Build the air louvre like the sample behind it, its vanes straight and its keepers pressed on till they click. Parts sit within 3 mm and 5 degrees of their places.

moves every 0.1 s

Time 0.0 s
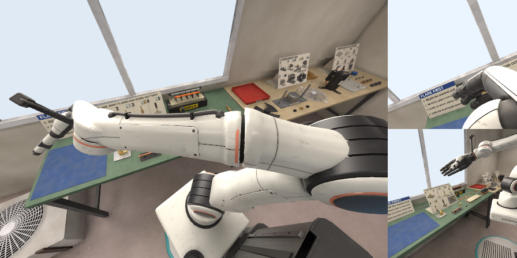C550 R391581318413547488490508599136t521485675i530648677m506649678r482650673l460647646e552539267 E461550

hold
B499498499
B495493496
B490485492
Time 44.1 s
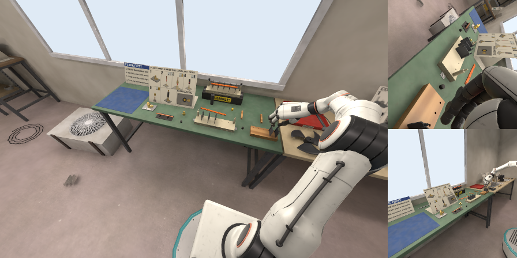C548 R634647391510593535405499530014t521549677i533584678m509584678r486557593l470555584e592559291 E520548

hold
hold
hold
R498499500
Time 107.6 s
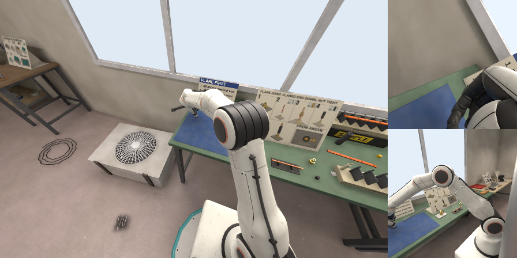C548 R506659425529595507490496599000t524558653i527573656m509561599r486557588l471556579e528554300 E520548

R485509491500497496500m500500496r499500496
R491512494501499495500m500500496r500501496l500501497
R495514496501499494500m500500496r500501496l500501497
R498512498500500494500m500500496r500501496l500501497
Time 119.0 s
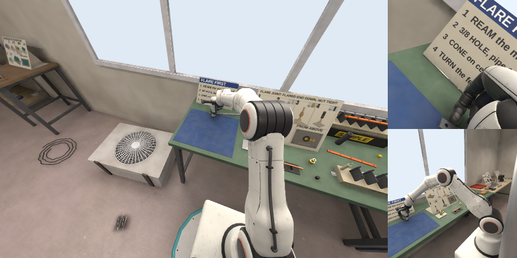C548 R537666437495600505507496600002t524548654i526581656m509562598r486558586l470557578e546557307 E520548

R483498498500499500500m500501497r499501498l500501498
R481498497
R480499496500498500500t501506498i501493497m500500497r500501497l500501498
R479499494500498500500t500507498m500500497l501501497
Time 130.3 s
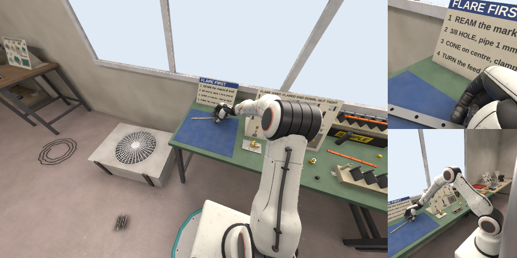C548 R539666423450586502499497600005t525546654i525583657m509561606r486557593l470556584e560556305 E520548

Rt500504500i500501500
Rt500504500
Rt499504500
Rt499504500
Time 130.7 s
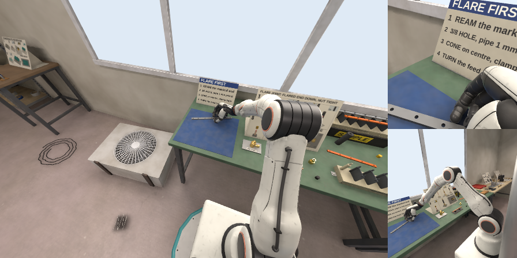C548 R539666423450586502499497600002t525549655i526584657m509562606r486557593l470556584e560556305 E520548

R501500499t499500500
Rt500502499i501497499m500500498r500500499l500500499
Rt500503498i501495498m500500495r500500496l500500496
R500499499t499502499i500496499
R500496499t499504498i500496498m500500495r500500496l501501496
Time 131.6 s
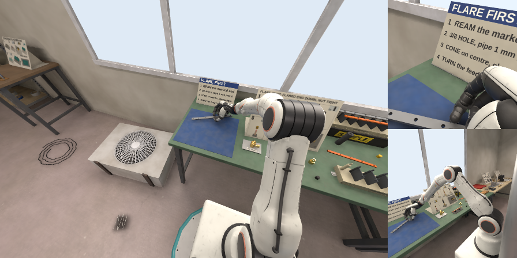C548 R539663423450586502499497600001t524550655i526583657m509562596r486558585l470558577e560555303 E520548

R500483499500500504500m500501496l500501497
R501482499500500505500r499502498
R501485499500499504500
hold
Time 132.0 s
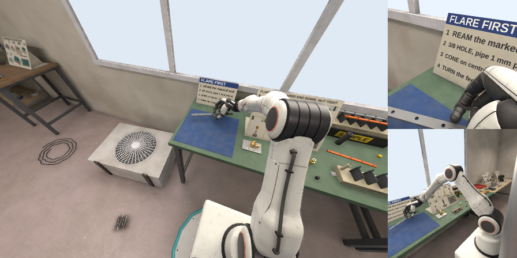C548 R539656423445583502499497600002t525550655i525583657m509563592r486559582l469559574e560553302 E520548

R500497499500500501500
hold
hold
R502489490500501500500
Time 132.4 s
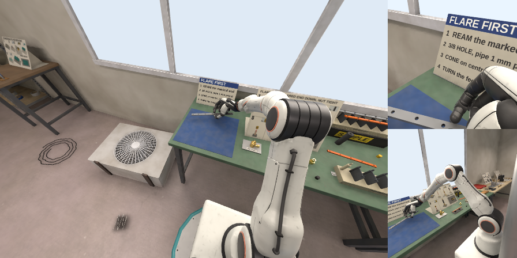C548 R539656423444583502500497600002t525550655i525583657m509563592r486560582l469559574e560553302 E520548

R504480478500503500500
R508477464500506500500m500501499r500501499
R510482452499508500500t500505498i501495498m500501498r500501498l500500499
R511484447499508500500t500506498r500501498
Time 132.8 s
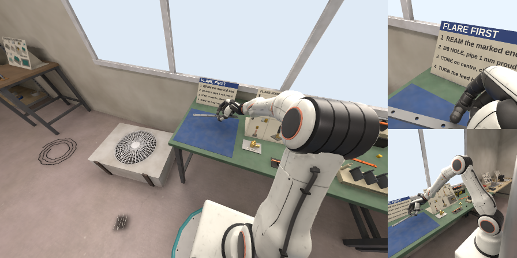C548 R542647407445583508510497599002t525550655i525583657m509564591r486560581l469559574e558542287 E520548

R511485446499507500500t500507497i501494497m500500498l500501499
R514486448499507500500t501508497i501493497r500501499
R517486448499507500500t501509496i501492496
R524487451498506500500
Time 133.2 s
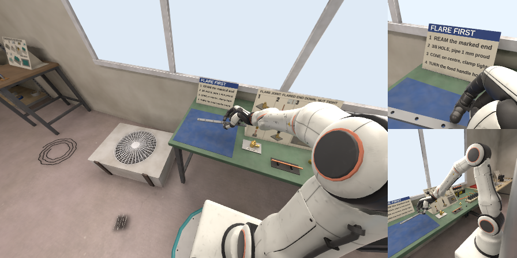C548 R549641385446583516522496597002t525550655i525583657m509564589r486561580l469560573e555533265 E520548

R530489455498505501500l501500499
R536492460498504501500r499500499
R541493464498503500500
R546495469498502500500
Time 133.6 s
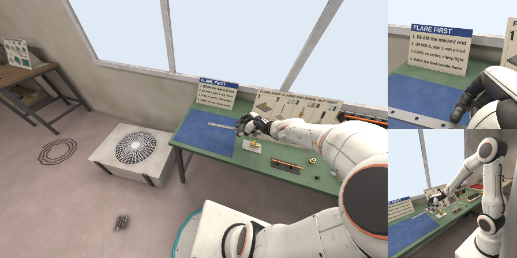C548 R563638370447583519529497596002t525550655i525583657m509564589r485561579l469560572e551530250 E520548

R548496473499501500500
R550498477499501500500
R552498480
R553499483498500500500
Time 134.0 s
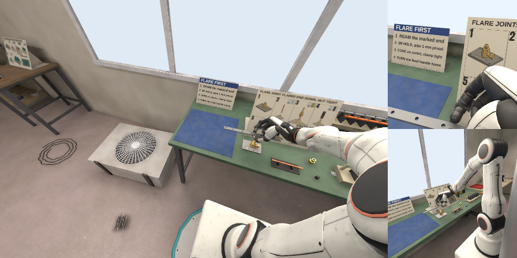C548 R586636359447582521532497595002t525550655i525583657m509564589r485561579l469560572e554530250 E520548

R553500483
R553500483499500499500
R553499483499501499500
R553499483
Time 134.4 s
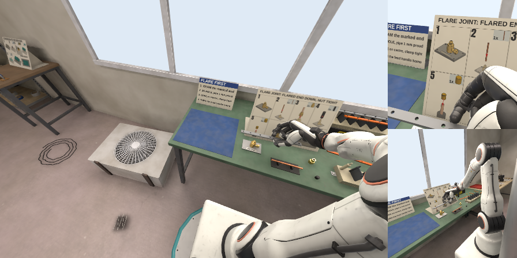C548 R609636352448583521533497594002t525550655i525583657m509564589r485561579l469560572e563532255 E520548

R553499483
R552499483499501500500
R552499483
R553499483
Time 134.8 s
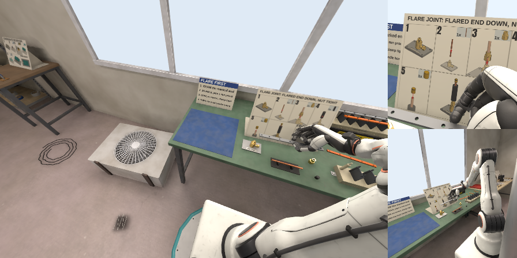C548 R629636345448583521534498594002t525550655i525583657m509564589r485561579l469560572e575536258 E520548

R552499483500501500500
R551499484
R551498484500501499500
R551498483
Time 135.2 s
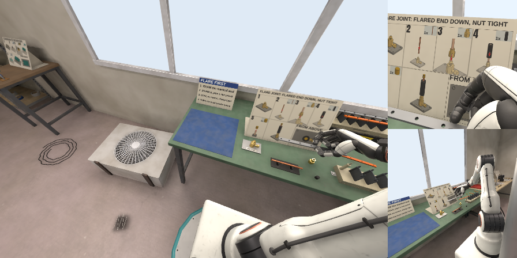C548 R654635337448583521535498594002t525550655i525583657m509564589r485561579l469560572e589542259 E520548

R548499484
R539500487500501500500
R527499491
R514498495500501499500
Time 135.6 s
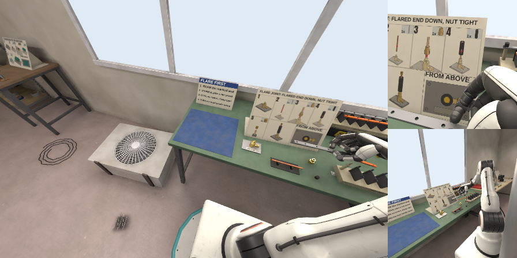C548 R668635332448582522535498593002t525550655i525583657m509564589r485561579l469560572e601550259 E520548

Rt501506497i501494497
Rt501507497
Rt501504498i501496498
Rm500500501l500500501
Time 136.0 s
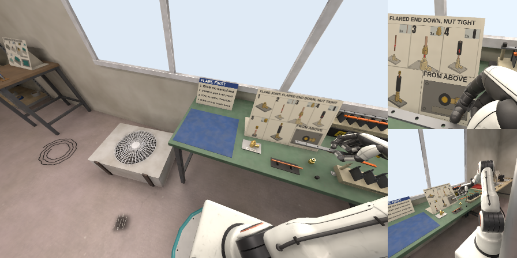C548 R670635332448583522536498593002t525550655i526583657m509564589r485561579l469560572e601550259 E520548

Rr500500501l500499501
R498499500
R497499501m500500501r500500501l501499501
hold
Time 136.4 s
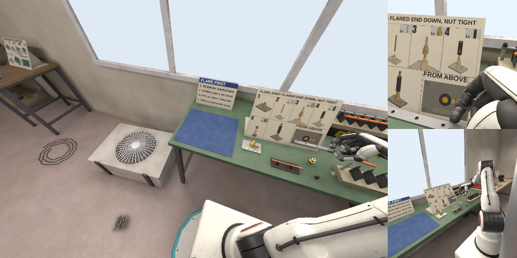C548 R669635332448583522536498593002t525550655i526583657m509564591r485560581l469558573e601550259 E520548

hold
hold
B500497500
B499488500
R500499499 B499476501
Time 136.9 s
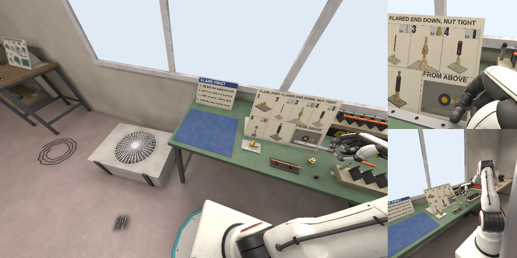C548 R669635332449583522536498593002t525550655i526583657m509564591r485560581l469558573e602550259 E520548

B499463501
B498453501
B497445501
B497439501
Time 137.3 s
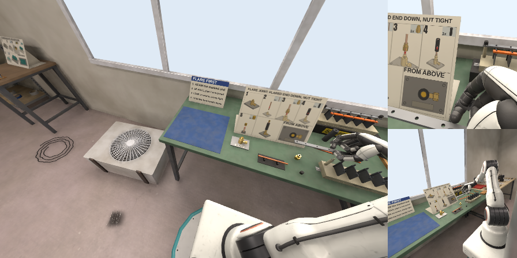C548 R669635332449583522536498593002t525550655i526583657m509564591r485560581l469558573e601550259 E520548

B497436501
B497436501
B497439501
B498444501
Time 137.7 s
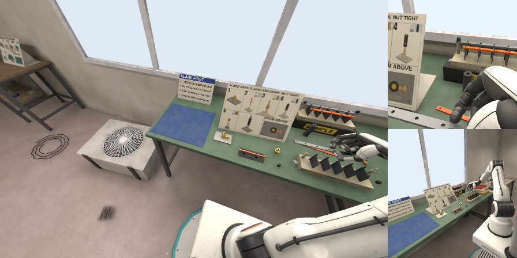C548 R669635332448583522536498593002t525550655i526583657m509564591r485560581l469558573e601550259 E520548

B498452501
B498462500
B499474500
B499486500
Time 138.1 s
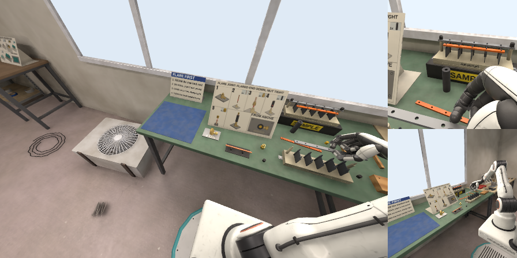C548 R669635333448583522536498593002t525550655i526583657m509564591r485560581l469558573e600550259 E520548

hold
hold
hold
hold
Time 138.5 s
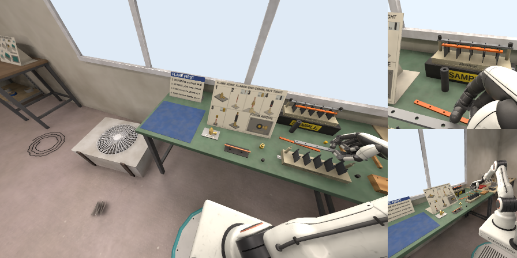C548 R669635332448583522536498593002t525550655i526583657m509564591r485560581l469558573e601550259 E520548

hold
hold
hold
E492500
E469500
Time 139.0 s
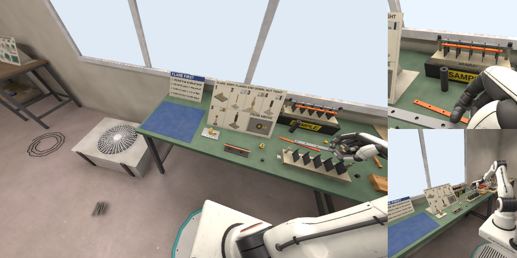C548 R669635333448583522535498593002t525550655i526583657m509564591r485560581l469558573e601550260 E520548

E437500
E403500
E377500
E361500
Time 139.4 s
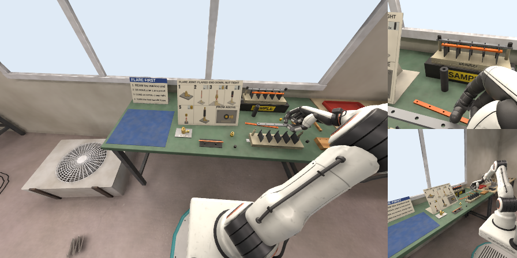C548 R623635384444583503502498600002t525550655i526583657m509564591r485560581l469558573e584550292 E500548

E359500
E370500
E393500
E427500
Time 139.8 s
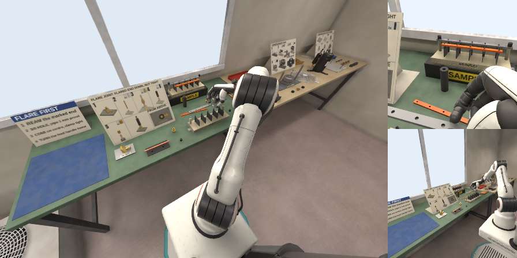C548 R530635424450583475452498588002t525550655i526583657m509564591r485560581l469558573e542550325 E470548

hold
hold
hold
hold
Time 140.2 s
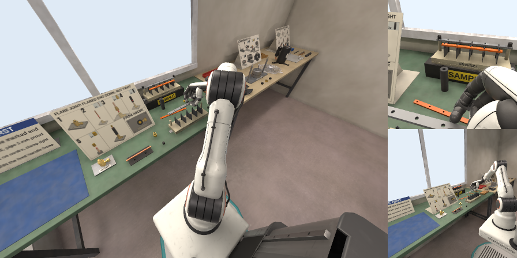C548 R493635426456583466436498577002t525550655i526583657m509564591r485560581l469558573e524550331 E459548

hold
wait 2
R500506498
R499512497500501500500
R499515496
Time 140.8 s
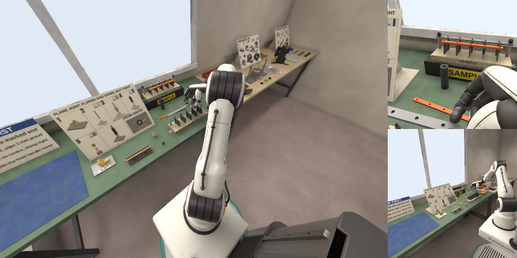C548 R492639426456583466437498577002t525550655i526583657m509564591r485560581l469558573e523550331 E459548

R499513496
R499507497
hold
R500499499
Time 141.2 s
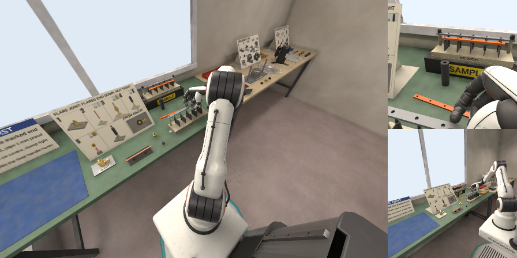C548 R492642425455583466437498577002t525550655i526583657m509564591r485560581l469558573e524550332 E459548

hold
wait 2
R500501499
R500503499500501500500
R500503499
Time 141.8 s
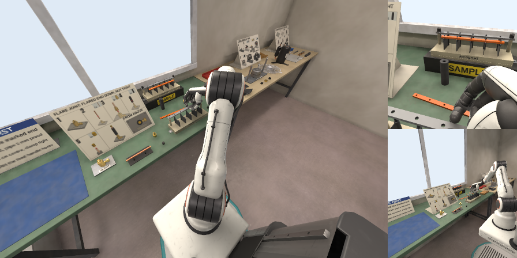C548 R492643425455583466437498578002t525550655i526583657m509564591r485560581l469558573e524551332 E459548

R500503499
R500503499
R500504499
R499504499
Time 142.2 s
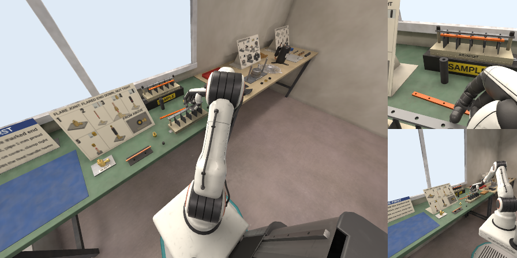C548 R492645425455583466437498578002t525550655i526583657m509564591r485560581l469558573e524551333 E459548

R499505499
R500506499t501503499
R500506499
hold
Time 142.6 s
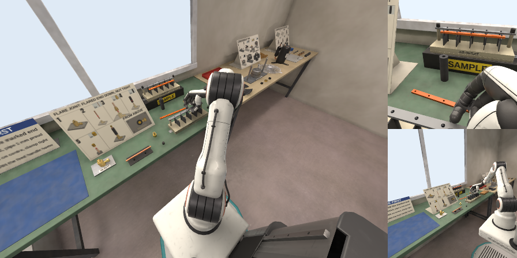C548 R492648425455583466437498578002t525550655i526583657m509564591r485560581l469558573e524552334 E459548

R500500499
hold
hold
Rt500502499i500498499
Rt499500500i500500501
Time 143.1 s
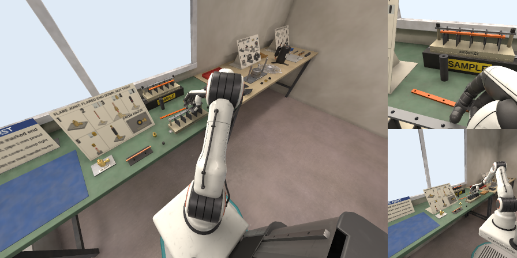C548 R492648425455583466437498578002t525550655i526583657m509564591r485560581l469558573e524552334 E459548

Rt500499500i500501500
Rt500498500i500502500
Rt500496500i499504499m500499502r500499502l500499502
Rt500494500i499506500m500499507r500497504l501497504
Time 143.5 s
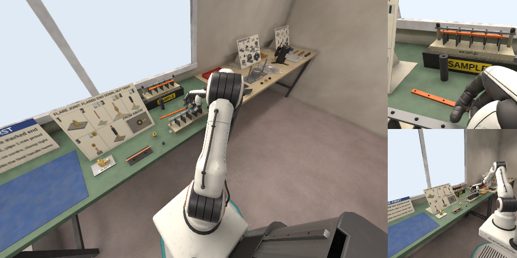C548 R492648425455583466438498578005t525547655i525585657m509563591r485560582l469558574e524552334 E459548

Rm500500508r501496505l501498507
Rm500500509r501496505l501499506
Rt499499500m500499507r500498504l501500505
Rr500500503
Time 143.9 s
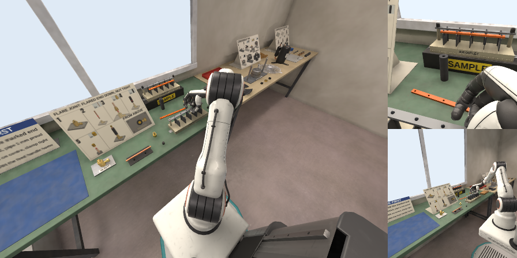C548 R492648425455583466438498578012t525543655i525590657m509562603r486555588l469556582e524552334 E459548

Rm500500503r500500503l501500503
Rr500500502
R497494500r500501502
R494484502501501500500r500501502
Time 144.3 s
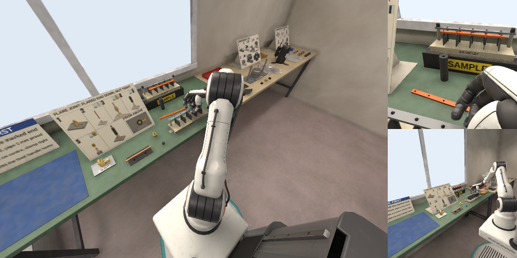C548 R492647426455583466438498578012t524543655i525590657m509562605r486556592l470555584e524552334 E459548

R484481507502502499500
R470487513502504498500r499501502
R459497517502506498500
R455503520503507498500
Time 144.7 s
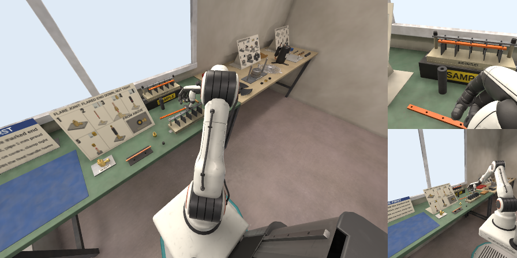C548 R483642430455584469441498581012t524543655i525590657m509562605r486557594l470556585e519550332 E459548

R458512519504507498500
R466525515504506499500
R478532509503504500500
R490530504502503500500
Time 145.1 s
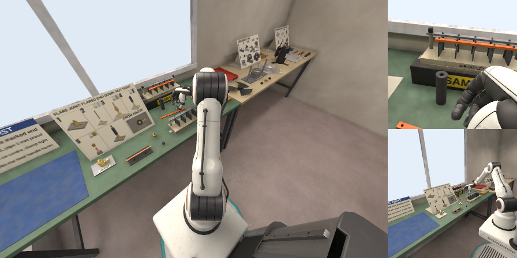C548 R467650438455586476447497585012t524543655i525590657m509562605r486557594l470556585e513553336 E459548

R497521501
R500509499
hold
hold
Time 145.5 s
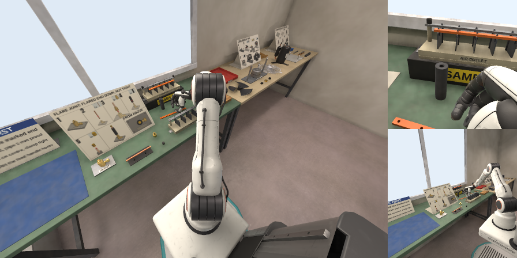C548 R466657439455586478449496586012t524543655i525590657m509562605r486557594l470556585e513554338 E459548

hold
hold
R499508500500499500500
R498516501499499499500
R498518501
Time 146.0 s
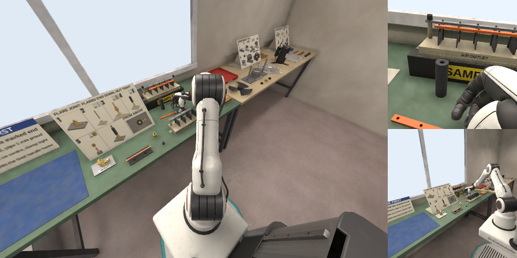C548 R465661440456586477448496585012t524543655i525590657m509562605r486557594l470556585e512556340 E459548

R499513501
R500511499
R500510499
hold
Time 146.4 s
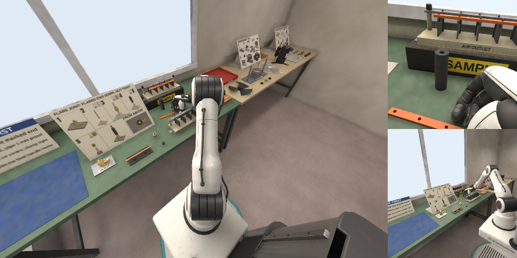C548 R465667440456587476448497585012t524543655i525590657m509562605r486557594l470556585e512559342 E459548

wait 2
R500501498
R500502499
R500502499500499500500
hold
